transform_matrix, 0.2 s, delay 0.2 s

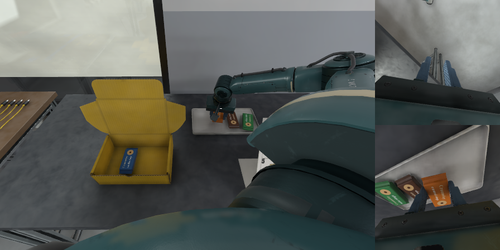R 427 -516 58, 21 -25 -95, 77 64 1, 47. L 360 301 185, 0 0 -100, 0 100 0, 30. Base. Head -40 46. Camera 91 -52 571, 53 -45 -72, -65 -76 0
right matrix: -0.601 0.771 0.211 0.427 0.730 0.637 -0.247 -0.516 -0.325 0.005 -0.946 0.058; gripper: 0.047
left matrix: -1.000 0.003 -0.001 0.360 0.003 1.000 -0.001 0.301 0.001 -0.001 -1.000 0.185; gripper: 0.030
base: 0.000 0.000 0.000
head: -0.701 0.799

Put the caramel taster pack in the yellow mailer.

right matrix: -0.602 0.774 0.195 0.376 0.750 0.632 -0.195 -0.432 -0.274 0.028 -0.961 0.124; gripper: 0.037
left matrix: -1.000 0.003 -0.001 0.360 0.003 1.000 -0.001 0.301 0.001 -0.001 -1.000 0.184
head: -0.700 0.799
